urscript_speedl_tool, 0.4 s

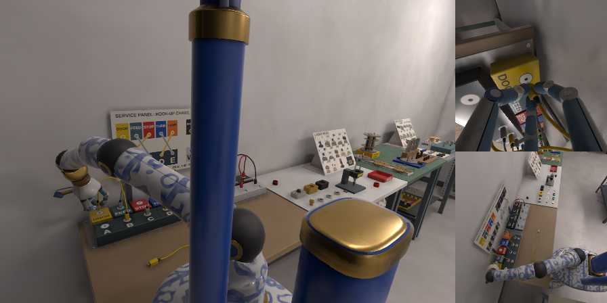R -492 523 858, 4 90 44, 7 -44 90, 11, tips 0 -10 145, 12 7 146, -13 8 145. Base. Camera 611, 2 30 95, 100 -6 0

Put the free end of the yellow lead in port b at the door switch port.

speedl(in_tool([-0.001, -0.001, 0.005, -0.01, 0.00, 0.01]), a=5)
rq_move(255)
set_thumb([0.000, 0.000, 0.000])
set_index([0.000, 0.000, 0.000])
set_middle([0.000, 0.000, 0.000])
set_base([0.000, 0.000, 0.000])
